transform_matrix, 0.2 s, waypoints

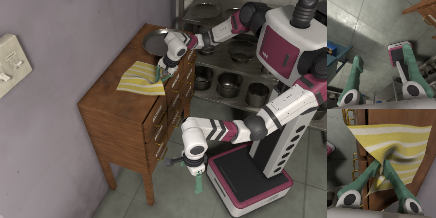R 470 -326 923, 39 -17 -90, 52 -77 37, 2. L 562 212 935, 0 0 -100, 0 -100 0, 100. Camera 813 620 1818, -24 -63 -74, -92 38 -3
right matrix: 0.759 0.522 0.390 0.470 0.616 -0.769 -0.170 -0.326 0.211 0.369 -0.905 0.923; gripper: 0.002
left matrix: 1.000 0.000 -0.001 0.562 0.000 -1.000 0.000 0.212 -0.001 0.000 -1.000 0.935; gripper: 0.100

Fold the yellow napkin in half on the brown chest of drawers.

right matrix: 0.713 0.539 0.449 0.470 0.664 -0.724 -0.186 -0.330 0.224 0.431 -0.874 0.921; gripper: 0.020
left matrix: 1.000 0.000 0.000 0.562 0.000 -1.000 0.000 0.212 0.000 0.000 -1.000 0.935
